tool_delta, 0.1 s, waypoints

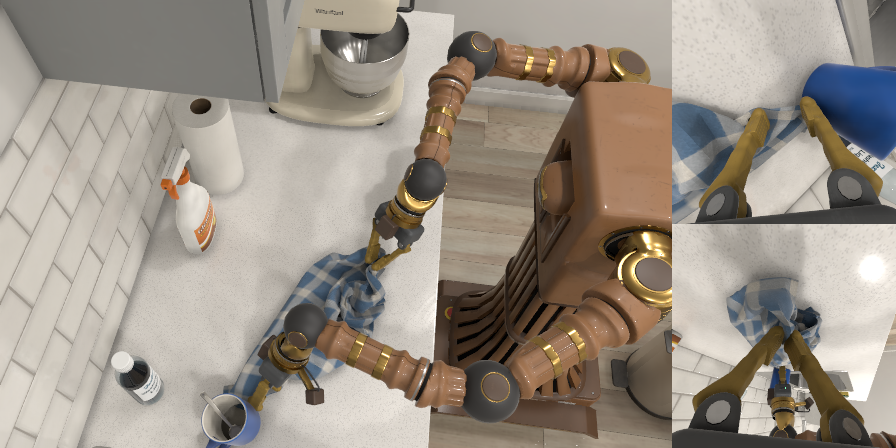R 83 1036 537, -37 88 -30, 63 0 -78, 3. L -122 1089 295, -37 89 -26, -52 -43 -74, 41. Camera 1118, 0 86 51, 100 0 0

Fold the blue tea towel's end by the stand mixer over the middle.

R499500503500500499503 L504497520500502501516
